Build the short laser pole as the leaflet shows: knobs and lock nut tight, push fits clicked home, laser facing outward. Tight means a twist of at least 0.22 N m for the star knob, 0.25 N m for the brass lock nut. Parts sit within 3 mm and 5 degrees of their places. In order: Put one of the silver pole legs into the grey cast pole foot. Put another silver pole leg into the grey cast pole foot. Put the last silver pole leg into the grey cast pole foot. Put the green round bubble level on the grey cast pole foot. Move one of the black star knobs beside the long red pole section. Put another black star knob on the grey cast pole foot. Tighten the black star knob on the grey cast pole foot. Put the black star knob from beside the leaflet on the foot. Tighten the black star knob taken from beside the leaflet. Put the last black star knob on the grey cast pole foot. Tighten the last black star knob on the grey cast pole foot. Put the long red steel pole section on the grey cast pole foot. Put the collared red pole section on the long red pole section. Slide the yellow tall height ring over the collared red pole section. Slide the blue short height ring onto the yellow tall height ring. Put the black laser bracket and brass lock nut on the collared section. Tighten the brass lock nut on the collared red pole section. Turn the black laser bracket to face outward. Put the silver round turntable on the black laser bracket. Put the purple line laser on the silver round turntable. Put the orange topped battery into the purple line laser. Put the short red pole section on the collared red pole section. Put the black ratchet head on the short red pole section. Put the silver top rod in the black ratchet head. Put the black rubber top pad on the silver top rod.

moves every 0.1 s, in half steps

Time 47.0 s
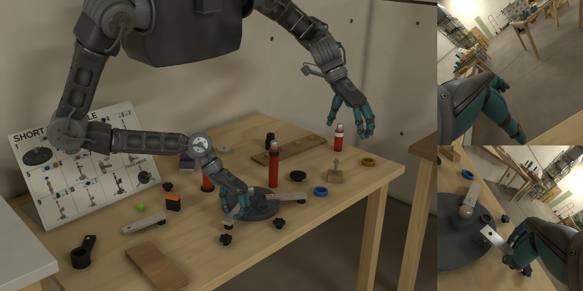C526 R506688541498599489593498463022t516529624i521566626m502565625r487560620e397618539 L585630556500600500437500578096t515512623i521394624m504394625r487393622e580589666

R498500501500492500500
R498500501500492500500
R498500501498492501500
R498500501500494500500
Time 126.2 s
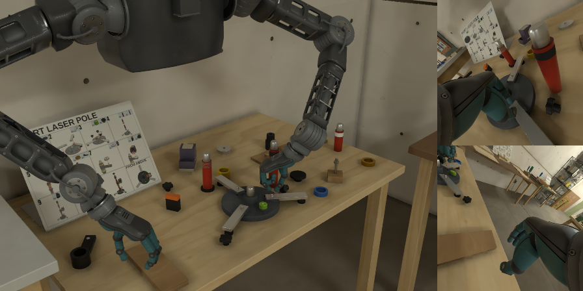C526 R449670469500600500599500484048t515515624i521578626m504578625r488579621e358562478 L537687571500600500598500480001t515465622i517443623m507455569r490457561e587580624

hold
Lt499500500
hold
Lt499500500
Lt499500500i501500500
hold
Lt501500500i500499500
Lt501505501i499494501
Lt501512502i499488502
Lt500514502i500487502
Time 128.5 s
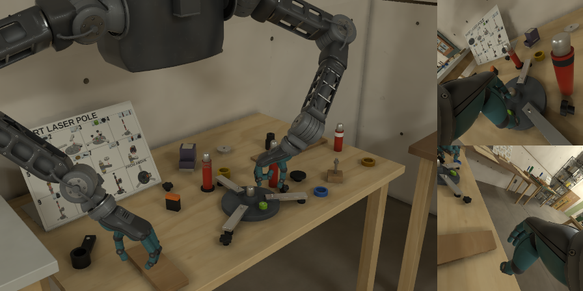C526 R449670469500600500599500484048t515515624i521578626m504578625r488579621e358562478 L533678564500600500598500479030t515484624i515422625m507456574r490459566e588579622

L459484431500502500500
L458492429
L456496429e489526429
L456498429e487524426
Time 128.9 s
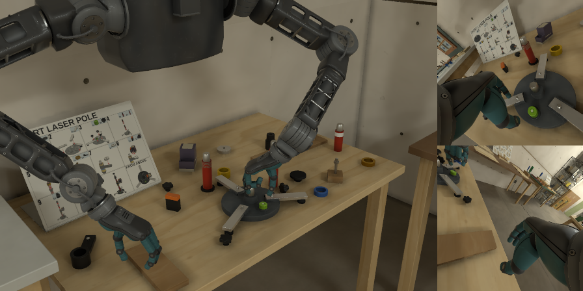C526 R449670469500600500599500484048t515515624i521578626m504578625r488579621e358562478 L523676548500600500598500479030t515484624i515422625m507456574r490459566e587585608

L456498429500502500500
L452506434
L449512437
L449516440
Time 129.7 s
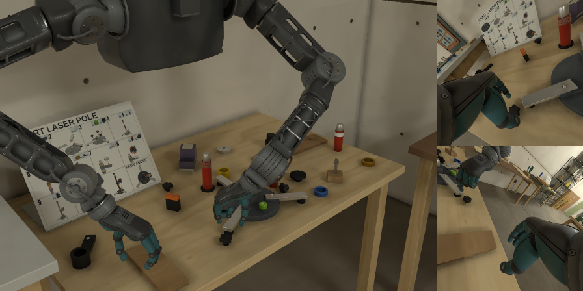C526 R449670469500600500599500484048t515515624i521578626m504578625r488579621e358562478 L502684522500600501597500478030t515484624i515422625m507456574r490459566e572598580

L477532479
L492520491
hold
hold
hold
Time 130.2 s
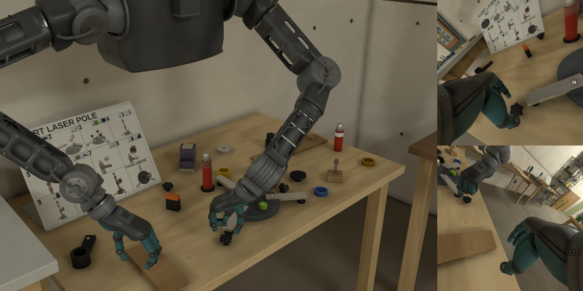C526 R449670469500600500599500484048t515515624i521578626m504578625r488579621e358562478 L500688520500600500597500478030t515484624i515422625m507456574r490459566e568600577

hold
L499514498
L500530496
L498534497
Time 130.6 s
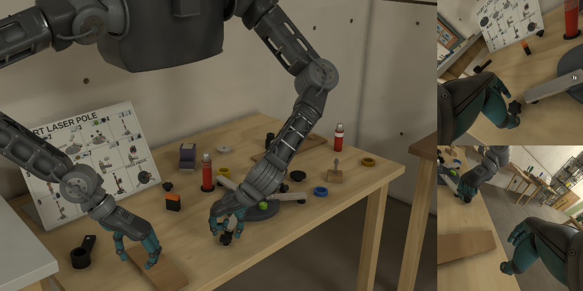C526 R449670469500600500599500484048t515515624i521578626m504578625r488579621e358562478 L500692520500600500597500478030t515484624i515422625m507456574r490459566e566601576

L496532498
L497520499
hold
hold
hold
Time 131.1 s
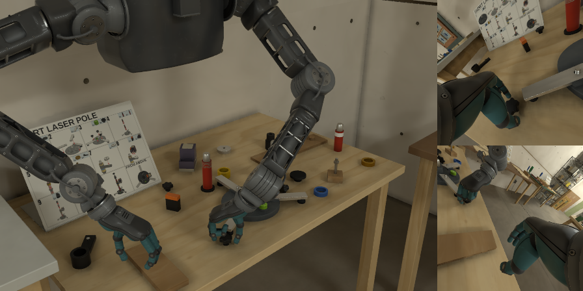C526 R449670469500600500599500484048t515515624i521578626m504578625r488579621e358562478 L499695520500600500597500478030t515484624i515422625m507456574r490459566e564603576

Lt500494500i500505500
hold
Li500505500
Lt500496500i500505500
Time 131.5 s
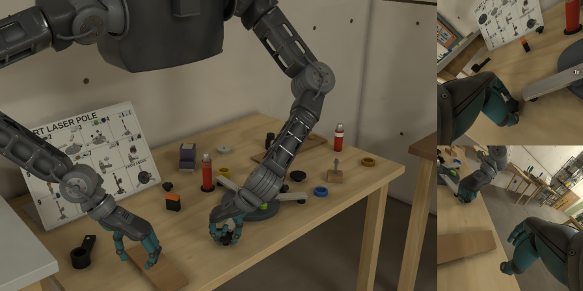C526 R449670469500600500599500484048t515515624i521578626m504578625r488579621e358562478 L499695520500600500597500478022t515478624i515427625m507456574r490459566e564603576

Lt500496500i500505500
Lt500496500i500505500
Lt500496500i500505500
Lt500498500i500502500
Lt501493498i501507498m500500499r500500499
Lt501488497i502512497m500500497r500500497
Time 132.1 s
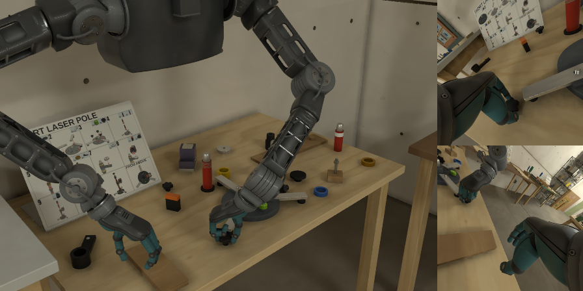C526 R449670469500600500599500484048t515515624i521578626m504578625r488579621e358562478 L499695520500600500597500478016t515475625i515432626m507456574r490459566e564603576

Lt501486496i502514496
Lt501486496i502514496m500500497r500500497
Lm500500497r500500497
Lt501486497m500500497
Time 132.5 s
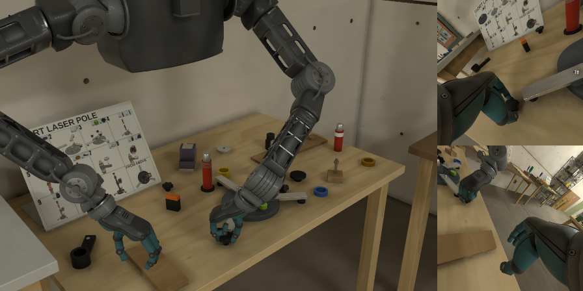C526 R449670469500600500599500484048t515515624i521578626m504578625r488579621e358562478 L499695520500600500597500478015t515474624i516433625m507456570r490459562e564603576

Lm500500497r500500497
hold
Lm500500497r500499497
L500498500
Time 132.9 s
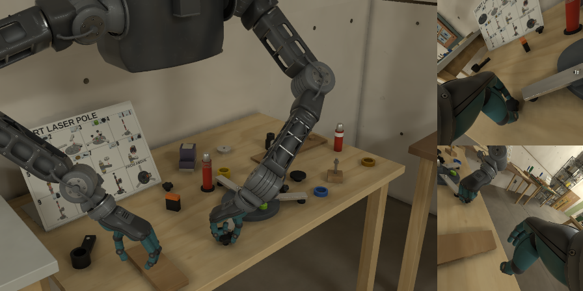C526 R449670469500600500599500484048t515515624i521578626m504578625r488579621e358562478 L499695520500600500597500478015t515474624i516433625m507456567r490459559e564603576

L501480502m500500497r500499498
L502460503
L510440508500498500500
L519430519500494500500m500499499r500499499e549464526
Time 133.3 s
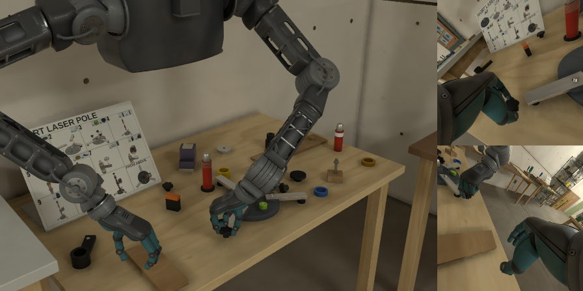C526 R449670469500600500599500484048t515515624i521578626m504578625r488579621e358562478 L500687521500600500598500478015t515474624i516433625m507456564r490458557e568600578

L535444537500490500500
L550464554500488500500
L558476563500486500500
L557480566501484502500
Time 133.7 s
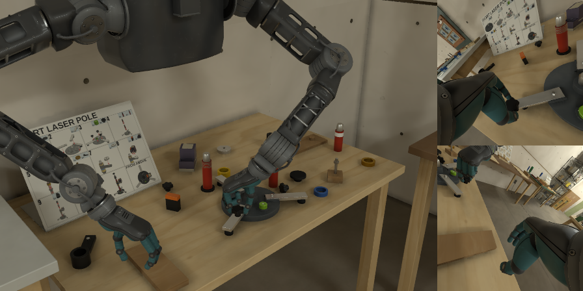C526 R449670469500600500599500484048t515515624i521578626m504578625r488579621e358562478 L510678531501600499599499487015t515474624i516433625m507455563r490457556e580593591

L557482566501484502500
L558484563500484500500e532462581
L556490564500484500500e526460580
L554496568500484500500e517462581
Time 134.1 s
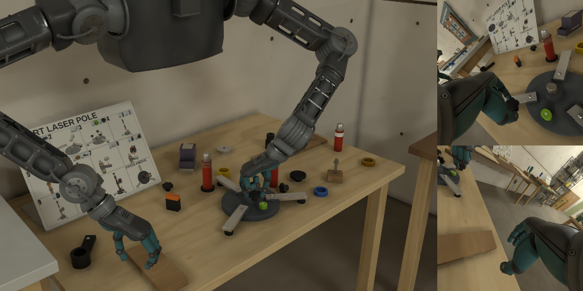C526 R449670469500600500599500484048t515515624i521578626m504578625r488579621e358562478 L522674545500600499600500500015t515474624i516433625m507455563r490457556e587585610

L548506574500482500500
L542512575501482502500
L539516574501482502500
L539516570502482499500
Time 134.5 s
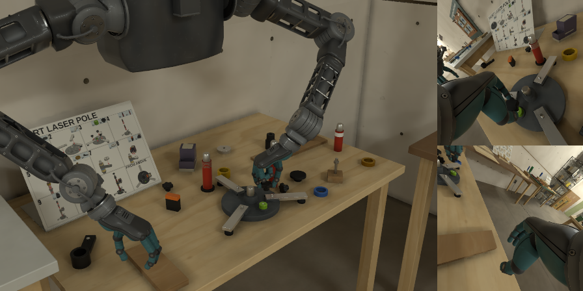C526 R449670469500600500599500484048t515515624i521578626m504578625r488579621e358562478 L532676561500600499599500513015t515474624i516433625m507455563r490457556e588578628

L530514556502486499500
L520508539500490500500
L509504518
hold
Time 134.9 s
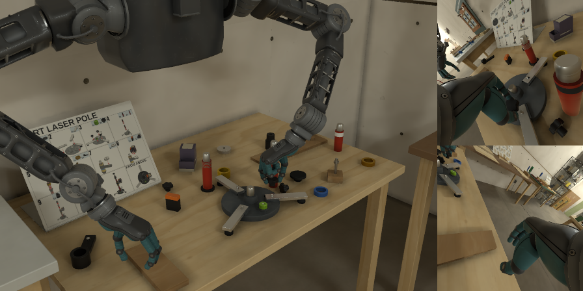C526 R449670469500600500599500484048t515515624i521578626m504578625r488579621e358562478 L537678570500600500598500521015t515474624i516433625m507455563r490457556e587573636

L500500500
hold
hold
hold
hold
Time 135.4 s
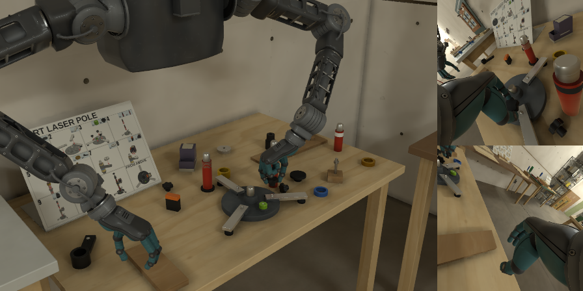C526 R449670469500600500599500484048t515515624i521578626m504578625r488579621e358562478 L537678571500600500598500521015t515474624i516433625m507455563r490457556e587573636

L500512500
L500524500
L500530500
L500528500t502486496i501514496
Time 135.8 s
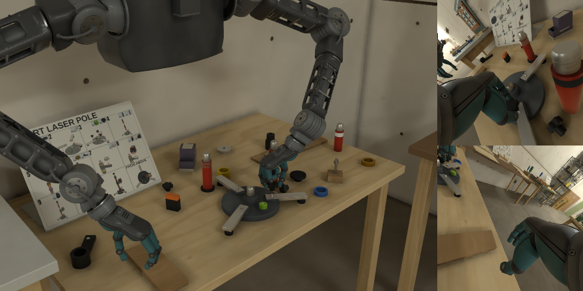C526 R449670469500600500599500484048t515515624i521578626m504578625r488579621e358562478 L537683570500600500598500521015t515474624i516433625m507455563r490457556e586576634

L501516502
hold
hold
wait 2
L500502500
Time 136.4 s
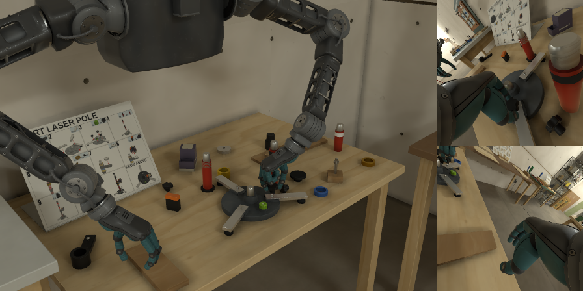C526 R449670469500600500599500484048t515515624i521578626m504578625r488579621e358562478 L537685571500600500598500521015t516474624i515433625m507455563r490457556e586577634

hold
L500502500
L500504500
L500504500
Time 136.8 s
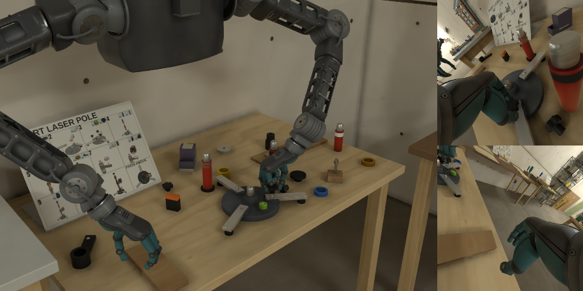C526 R449670469500600500599500484048t515515624i521578626m504578625r488579621e358562478 L537685571500600500598500521015t516474624i515433625m507455563r490457556e586577633

L500504500
hold
L500504500
L500504500
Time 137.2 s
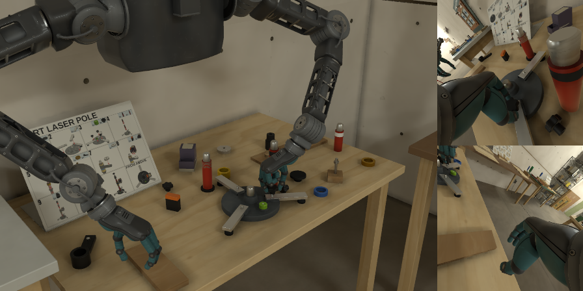C526 R449670469500600500599500484048t515515624i521578626m504578625r488579621e358562478 L537686571500600500598500521015t516474624i515433625m507455563r490457556e586578633

L500504500
L500506500t500486497
L500500500
hold
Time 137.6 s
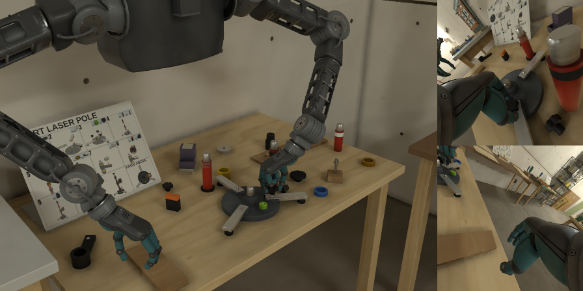C526 R449670469500600500599500484048t515515624i521578626m504578625r488579621e358562478 L537686571500600500598500521015t516475624i515433625m507455563r490457556e586578633

hold
hold
hold
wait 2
L500502500500510500500
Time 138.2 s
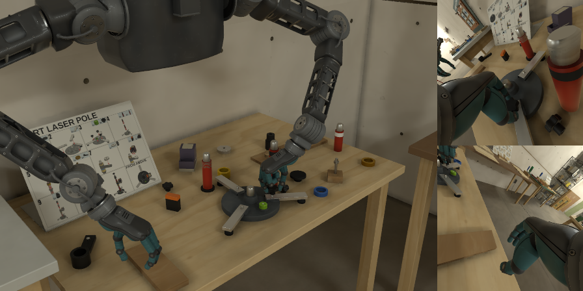C526 R449670469500600500599500484048t515515624i521578626m504578625r488579621e358562478 L537686571500600500598500520015t515475624i515433625m507455563r490457556e586578633

L500502500500526500500
L500502500500536500500
L500502500500538500500
L500502500500536500500
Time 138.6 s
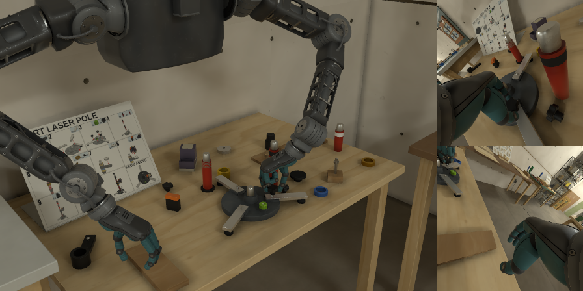C526 R449670469500600500599500484048t515515624i521578626m504578625r488579621e358562478 L537686571500600499600500495015t515475624i515433625m507455563r490457556e586580629

L500502500502536499500
L500502500502538499500
L500504500500538500500
L498502501500536500500
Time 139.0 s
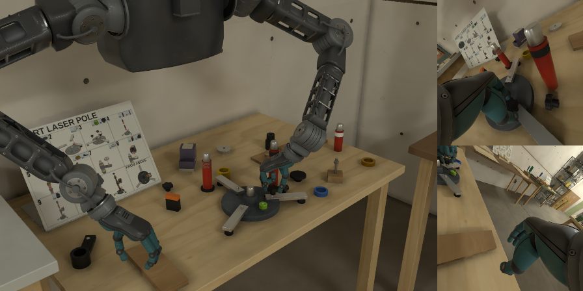C526 R449670469500600500599500484048t515515624i521578626m504578625r488579621e358562478 L537686571500600499595500468015t515475624i515433625m507455563r490457556e587582623

L498502501502536499500
L500502500502538499500
L500502500500538500500
L500504500500538500500
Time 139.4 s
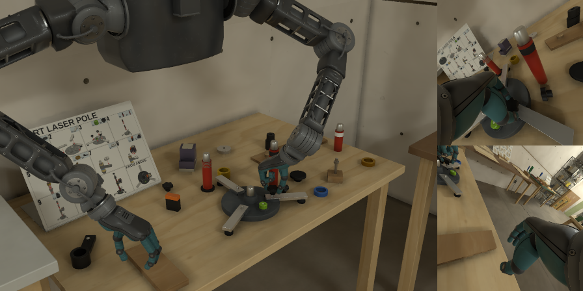C526 R449670469500600500599500484048t515515624i521578626m504578625r488579621e358562478 L537686571500600499582500443015t515475624i515433625m507455563r490457556e587584617

L500504500500536500500
L498502501500536500500
L499502503502538499500
L501502502502538499500
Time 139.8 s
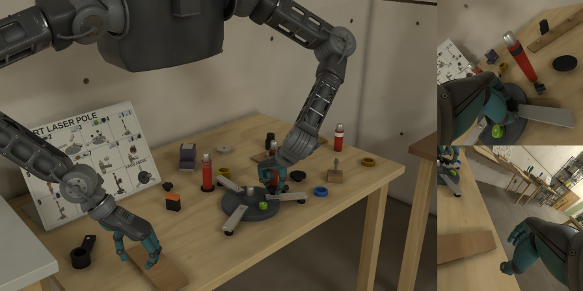C526 R449670469500600500599500484048t515515624i521578626m504578625r488579621e358562478 L537687571500600500563500422015t515475624i515433625m507455563r490457556e586586611

L500502500500538500500
L500502500499536498500
L500502500499536498500
L500500500500526500500
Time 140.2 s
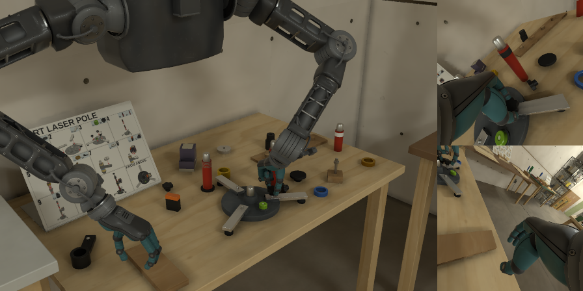C526 R449670469500600500599500484048t515515624i521578626m504578625r488579621e358562478 L537687571500600499540499408015t515475624i515433625m507455563r490457556e585588606

hold
hold
hold
hold
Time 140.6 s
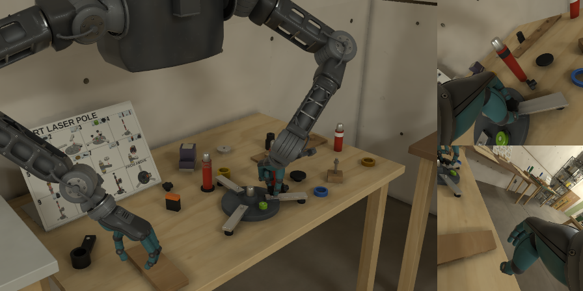C526 R449670469500600500599500484048t515515624i521578626m504578625r488579621e358562478 L537687571500600499538500408015t515475624i515433625m507455563r490457556e585588605

L500498500
hold
L502498499
L502496499
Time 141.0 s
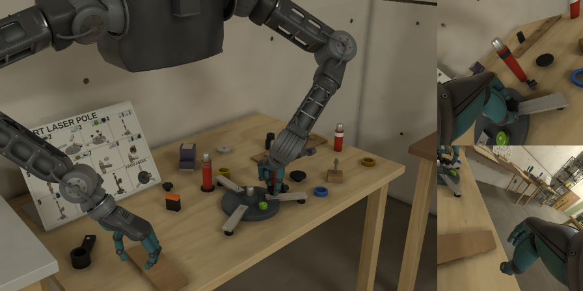C526 R449670469500600500599500484048t515515624i521578626m504578625r488579621e358562478 L537686571500600499538500408015t515475624i515433625m507455563r490457556e585588605

hold
hold
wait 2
L500502500
L501504502
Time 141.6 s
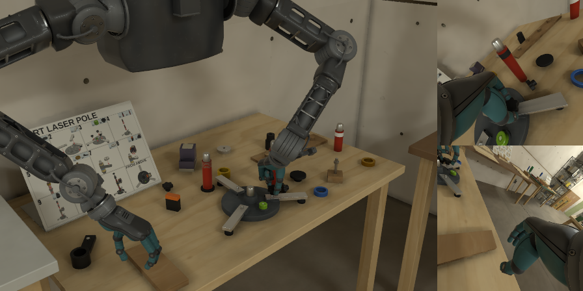C526 R449670469500600500599500484048t515515624i521578626m504578625r488579621e358562478 L537686571500600499538500408015t515475624i515433625m507455563r490457556e585588605

L500504500
L500504500
L500506500
hold
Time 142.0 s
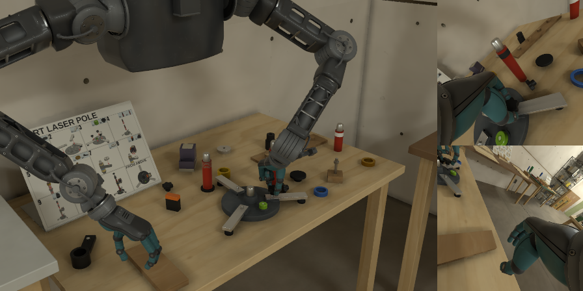C526 R449670469500600500599500484048t515515624i521578626m504578625r488579621e358562478 L537687571500600500538500408015t515475624i515433625m507455563r490457556e585588605

L500500500
hold
hold
hold
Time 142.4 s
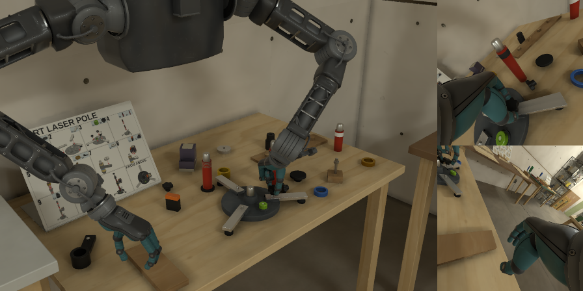C526 R449670469500600500599500484048t515515624i521578626m504578625r488579621e358562478 L537686571500600500538500408015t515475624i515433625m507455563r490457556e585588605

hold
hold
hold
L498500501
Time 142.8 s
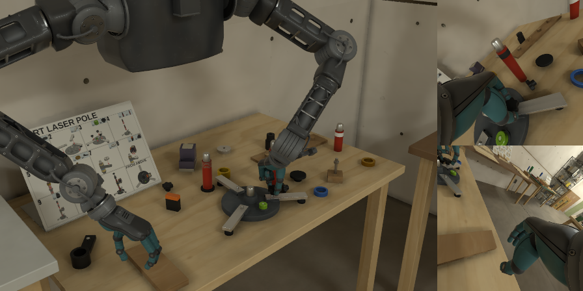C526 R449670469500600500599500484048t515515624i521578626m504578625r488579621e358562478 L537686571500600500538500408015t515475624i515433625m507455563r490457556e585588605

L496498500
L496498500
L497500502
hold
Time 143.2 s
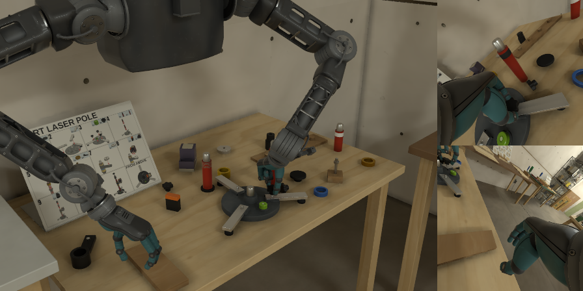C526 R449670469500600500599500484048t515515624i521578626m504578625r488579621e358562478 L536686571500600499538500408015t515475624i515433625m507455563r490457556e585588605

hold
L500502500
L500504500
L500504500
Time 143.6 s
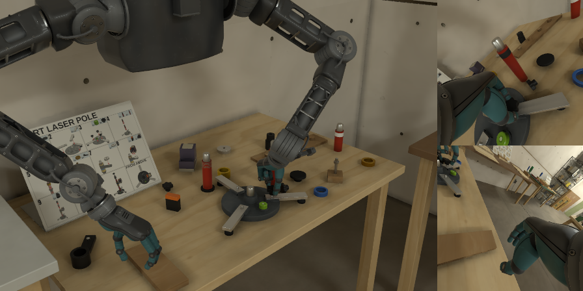C526 R449670469500600500599500484048t515515624i521578626m504578625r488579621e358562478 L536687571500600499538500408016t515475624i515433625m507455563r490457556e585588605

hold
L500502500
hold
L498502501
